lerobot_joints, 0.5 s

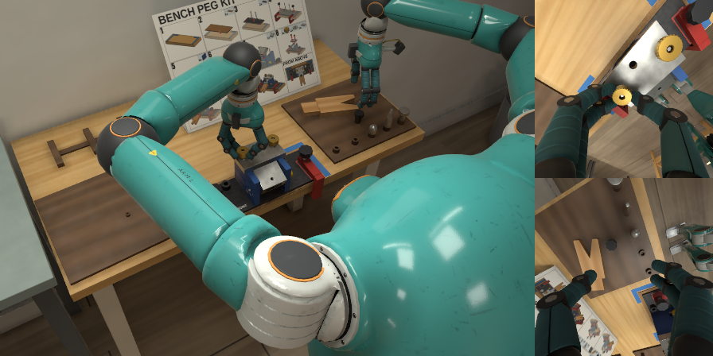R joints 77 68 -56 92 87 -92 -118, 514 -308 143, 0 0 -100, -93 38 0, 76, tips 0 -47 146, 12 46 147, -12 46 147. L joints 97 37 -76 87 -90 86 -72, 491 35 128, -2 0 -100, -79 -61 1, 16, tips 0 16 146, 12 -19 146, -12 -15 146. Torso joints 461. Base. Camera -182 425 934, 54 -37 -75, -53 -85 3
{"right_j1.pos": 76.7, "right_j2.pos": 68.4, "right_j3.pos": -56.5, "right_j4.pos": 91.9, "right_j5.pos": 86.8, "right_j6.pos": -92.1, "right_j7.pos": -118.1, "right_grip.pos": 60, "right_thumb_x.pos": 0.0, "right_thumb_y.pos": -47.3, "right_thumb_z.pos": 145.8, "right_index_x.pos": 11.5, "right_index_y.pos": 45.9, "right_index_z.pos": 146.6, "right_middle_x.pos": -11.5, "right_middle_y.pos": 45.8, "right_middle_z.pos": 146.9, "left_j1.pos": 97.1, "left_j2.pos": 37.4, "left_j3.pos": -76.3, "left_j4.pos": 86.9, "left_j5.pos": -89.8, "left_j6.pos": 85.8, "left_j7.pos": -72.3, "left_grip.pos": 13, "left_thumb_x.pos": 0.0, "left_thumb_y.pos": 16.2, "left_thumb_z.pos": 145.7, "left_index_x.pos": 11.5, "left_index_y.pos": -18.6, "left_index_z.pos": 146.4, "left_middle_x.pos": -11.5, "left_middle_y.pos": -15.0, "left_middle_z.pos": 146.5, "t1.pos": 460.9, "forward.pos": 0.0, "left.pos": 0.0, "turn_left.pos": 0.0}

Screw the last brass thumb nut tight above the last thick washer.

{"right_j1.pos": 76.6, "right_j2.pos": 68.3, "right_j3.pos": -56.5, "right_j4.pos": 91.8, "right_j5.pos": 86.8, "right_j6.pos": -92.1, "right_j7.pos": -118.2, "right_grip.pos": 61, "right_thumb_x.pos": 0.0, "right_thumb_y.pos": -46.9, "right_thumb_z.pos": 145.8, "right_index_x.pos": 11.5, "right_index_y.pos": 46.2, "right_index_z.pos": 146.6, "right_middle_x.pos": -11.5, "right_middle_y.pos": 45.8, "right_middle_z.pos": 146.9, "left_j1.pos": 96.9, "left_j2.pos": 37.5, "left_j3.pos": -76.0, "left_j4.pos": 86.6, "left_j5.pos": -90.2, "left_j6.pos": 86.0, "left_j7.pos": -135.6, "left_grip.pos": 1, "left_thumb_x.pos": 0.0, "left_thumb_y.pos": 3.1, "left_thumb_z.pos": 140.2, "left_index_x.pos": 11.5, "left_index_y.pos": -10.6, "left_index_z.pos": 143.6, "left_middle_x.pos": -11.5, "left_middle_y.pos": -5.6, "left_middle_z.pos": 142.7, "t1.pos": 461.0, "forward.pos": 0.0, "left.pos": -0.1, "turn_left.pos": 0.0}
